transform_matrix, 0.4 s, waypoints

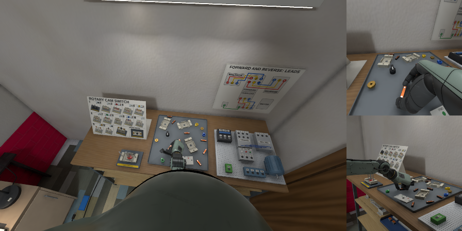R 530 130 10, 21 50 -84, 92 -39 0, 23, tips 19 27 149, 20 84 150, 8 54 76, -14 51 68. Base. Camera 103 15 953, 60 13 -79, 21 -98 0
matrix: 0.325 0.922 0.212 0.530 0.773 -0.388 0.502 0.130 0.545 0.001 -0.839 0.010; gripper: 0.023; thumb: 0.019 0.027 0.149; index: 0.020 0.084 0.150; middle: 0.008 0.054 0.076; ring: -0.014 0.051 0.068
base: 0.000 0.000 0.000

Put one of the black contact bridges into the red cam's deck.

matrix: 0.322 0.923 0.211 0.528 0.775 -0.385 0.502 0.134 0.544 0.002 -0.839 0.036; gripper: 0.000; thumb: 0.020 0.037 0.147; index: 0.021 0.075 0.148; ring: -0.014 0.052 0.067
